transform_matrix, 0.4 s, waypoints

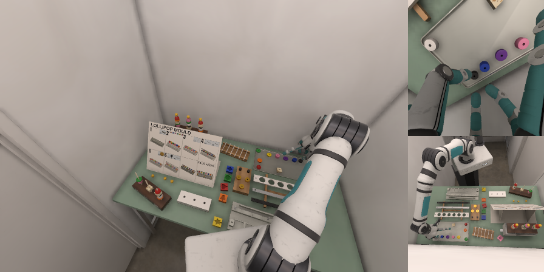R 538 -488 102, 4 -2 -100, 91 -41 5, 34, tips 0 -25 146, 113 -37 129, 15 20 146, -15 20 146, -113 -37 129. Base. Camera 22 172 878, 69 -10 -72, -14 -99 0
matrix: 0.411 0.910 0.045 0.538 0.912 -0.411 -0.015 -0.488 0.005 0.047 -0.999 0.102; gripper: 0.034; thumb: 0.000 -0.025 0.146; index: 0.113 -0.037 0.129; middle: 0.015 0.020 0.146; ring: -0.015 0.020 0.146; little: -0.113 -0.037 0.129
base: 0.000 0.000 0.000

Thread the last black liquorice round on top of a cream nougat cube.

matrix: 0.428 0.902 0.050 0.549 0.904 -0.428 -0.024 -0.517 -0.001 0.055 -0.998 0.060; gripper: 0.035; index: 0.112 -0.036 0.130; little: -0.113 -0.036 0.129
